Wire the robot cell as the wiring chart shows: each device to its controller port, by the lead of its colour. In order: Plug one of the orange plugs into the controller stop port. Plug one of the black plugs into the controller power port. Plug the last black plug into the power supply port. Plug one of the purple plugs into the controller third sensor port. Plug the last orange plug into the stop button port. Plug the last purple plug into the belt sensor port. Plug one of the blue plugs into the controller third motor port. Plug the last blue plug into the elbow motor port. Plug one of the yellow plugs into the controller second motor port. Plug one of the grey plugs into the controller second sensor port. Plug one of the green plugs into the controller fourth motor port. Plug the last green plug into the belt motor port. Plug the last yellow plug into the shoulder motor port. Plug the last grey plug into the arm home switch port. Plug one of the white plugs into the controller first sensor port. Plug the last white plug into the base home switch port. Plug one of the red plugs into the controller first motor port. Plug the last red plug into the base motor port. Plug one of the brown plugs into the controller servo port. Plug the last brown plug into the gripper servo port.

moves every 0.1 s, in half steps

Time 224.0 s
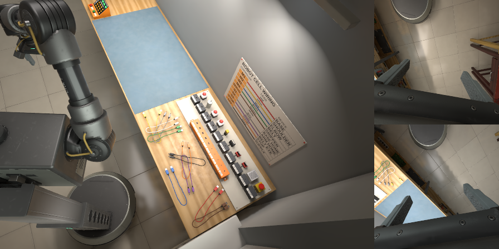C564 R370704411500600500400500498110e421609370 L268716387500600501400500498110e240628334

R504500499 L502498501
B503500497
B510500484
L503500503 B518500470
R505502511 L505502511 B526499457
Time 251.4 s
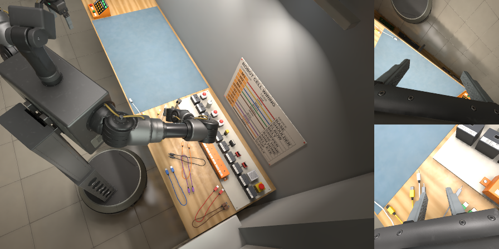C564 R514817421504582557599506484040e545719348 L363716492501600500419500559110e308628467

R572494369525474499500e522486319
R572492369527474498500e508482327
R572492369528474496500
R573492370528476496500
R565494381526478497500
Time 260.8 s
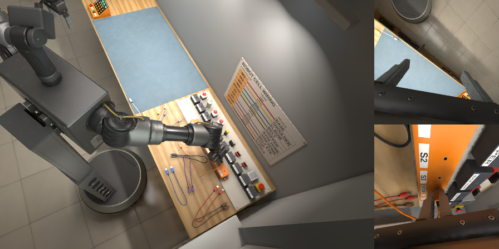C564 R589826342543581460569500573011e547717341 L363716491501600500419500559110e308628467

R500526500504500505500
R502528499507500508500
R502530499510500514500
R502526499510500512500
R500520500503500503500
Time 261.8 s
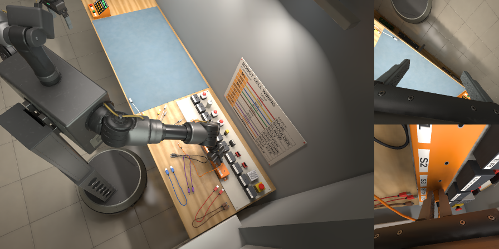C564 R589827342546577457569500573011e546720344 L362717492501600500419501559110e308628467

R500522500509500510500
R500520500
R500510500
R498500501
R498496501
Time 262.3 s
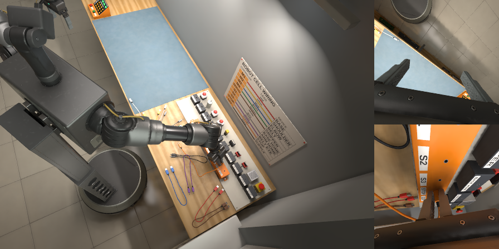C564 R589827342543580459569500573011e547718341 L363716491501600500419500559110e308628467

R498494501
hold
hold
hold
hold
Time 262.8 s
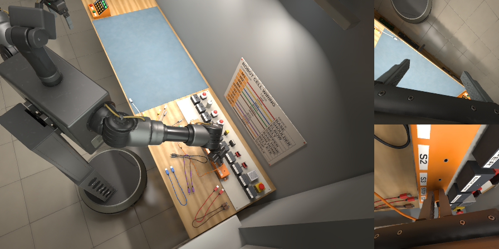C564 R589827342543581460569500573011e547717340 L363716491500600500419500559110e308628467

R499508502
R499518502
R499520502
hold
R498512501
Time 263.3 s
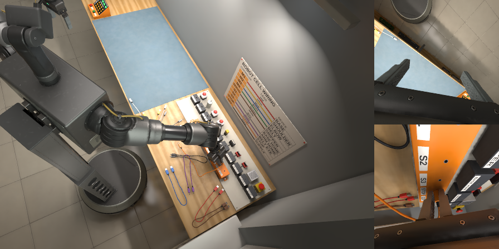C564 R589827342544580459569499572011e546719342 L362716492501600500419501559110e308628467

R498502501
hold
R498500501
hold
hold
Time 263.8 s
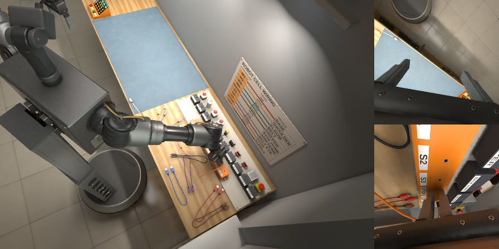C564 R589827342543581460569500573011e547718341 L363716491501600500419500559110e308628467

hold
R498500501501500502513
hold
hold
R500500500
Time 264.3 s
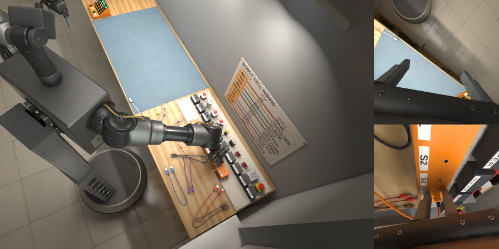C564 R589827342542581460569500573024e547717341 L363716491501600500419500559110e308628467

R499494502
R493484506
R479462521
R459434539
R441408555
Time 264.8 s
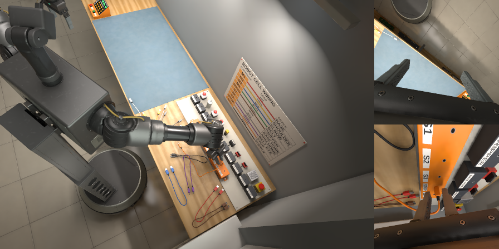C564 R585820346542581460569500573024e549712340 L363716491500600500419500559110e308628467

R434392561500502500500
R438396553504508501500
R453414539511520501500e511440509
R461450518520536505516e510448497
R462484505527552507500
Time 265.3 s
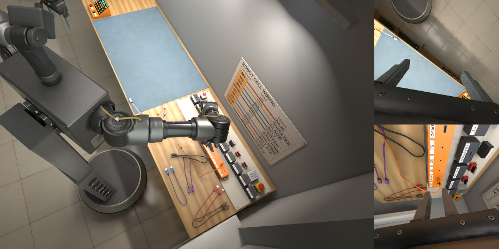C564 R572799356538584462576495565024e552698341 L363716492501600500419500559110e308628467

R452512499532568511500
R444528500533580513500
R434536501530588516500
R425538499526592517500
R419540501519592522500
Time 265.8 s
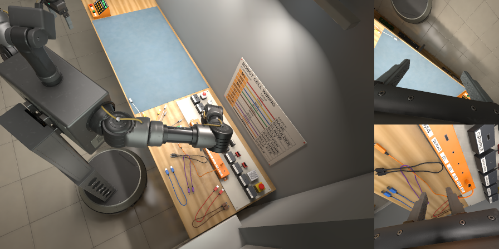C564 R558805357505595471600495504040e553700331 L363716491501600500419500559110e308628467

R416540499513594523500
R417540501505594526500
R418540499498594528500
R416538499491594532500
R418536499483590534500
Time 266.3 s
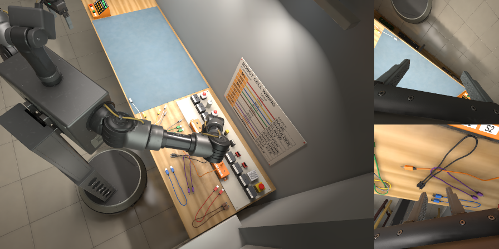C564 R539814357467593484573514433040e551709324 L363716491501600500419500559110e308628467

R421534500477588536500e486546494
R428530502473582535500e485546500
R438526501470572534500
R451522502471556529500
R465518500478540523500
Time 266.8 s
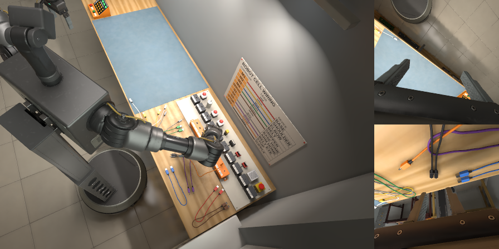C564 R524821357439579495518509402040e547720323 L363716491501600500419500559110e308628467

R475514501486526517500
R487508500492514509500
R496504499497506503500
hold
hold
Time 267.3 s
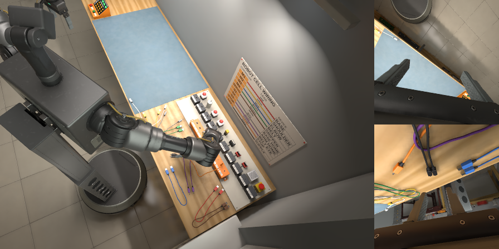C564 R519823357431572499501500400040e545723325 L363716491501600500419500559110e308628467

R483510499500500500475
R466522497
R445534497
R439540497
R444536495
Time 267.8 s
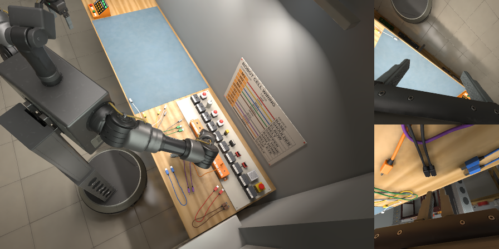C564 R511829356430572499501500400015e543728323 L363716491501600500419500559110e308628467

R462528497
R481518499
R492514500
R500516500
R499520498
